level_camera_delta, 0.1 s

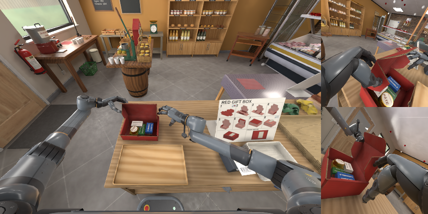R 29 558 440, -49 79 37, -63 -61 48, 96, tips 17 -13 122, 28 98 125, 6 107 125, -18 107 121. L -245 518 493, 77 58 -27, -41 12 -90, 50, tips 17 -13 124, 27 -79 124, 6 -79 124, -16 -80 121. Base. Head 0 46. Camera 1522, 0 72 70, 100 0 0

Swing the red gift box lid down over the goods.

R499503493500500500500t500500500i500502500m500500500r500500500 L501502491507500499499t502499500i500500500r500500500 B500500500
